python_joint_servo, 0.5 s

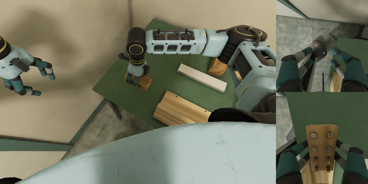R joints 71 39 -86 110 73 -89 119, 418 -111 120, 0 -2 -100, 66 -75 1, 53, tips 19 -34 130, 19 34 131, -19 34 131, -19 -34 131. L joints 84 62 -71 121 95 -104 -163, 400 228 282, 0 0 -100, 74 -68 0, 48, tips 18 32 131, 19 -32 131, -19 -32 131, -19 32 131. Torso joints 727. Base. Head -17 64. Camera 113 -17 626, 42 -13 -90, -29 -96 0
right.servo_j([1.236, 0.673, -1.495, 1.912, 1.275, -1.550, 2.079])
right.gripper.move(0.053)
right.move_thumb(0.019, -0.034, 0.130)
right.move_index(0.019, 0.034, 0.131)
right.move_middle(-0.019, 0.034, 0.131)
right.move_ring(-0.019, -0.034, 0.131)
left.servo_j([1.475, 1.083, -1.238, 2.115, 1.660, -1.810, -2.849])
left.gripper.move(0.048)
left.move_thumb(0.018, 0.032, 0.131)
left.move_index(0.019, -0.032, 0.131)
left.move_middle(-0.019, -0.032, 0.131)
left.move_ring(-0.019, 0.032, 0.131)
torso.move(0.727)
base.move(0.000, 0.000, 0.000)
head.move(-0.297, 1.115)

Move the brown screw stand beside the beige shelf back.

right.servo_j([1.109, 0.636, -1.571, 1.793, 1.131, -1.404, 2.038])
right.gripper.move(0.038)
right.move_thumb(0.019, -0.003, 0.121)
right.move_index(0.019, -0.012, 0.109)
right.move_middle(-0.019, -0.012, 0.109)
right.move_ring(-0.019, 0.012, 0.110)
left.move_index(0.019, -0.033, 0.131)
left.move_middle(-0.019, -0.033, 0.131)
left.move_ring(-0.019, 0.033, 0.131)
